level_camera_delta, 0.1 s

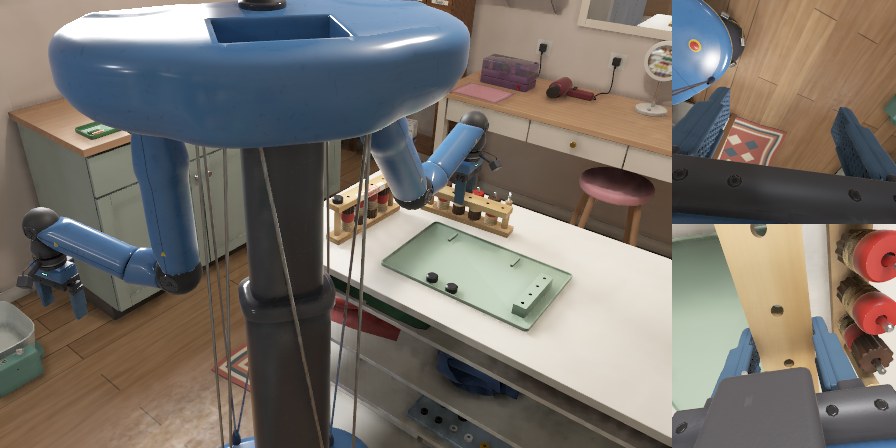R 388 835 1546, -1 100 0, 58 1 81, 49. L -623 904 1103, 0 100 0, -90 0 43, 94. Base. Camera 1768, 1 52 86, 100 -2 0

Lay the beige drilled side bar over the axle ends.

R505486521500500500490 L500500500 B500500500
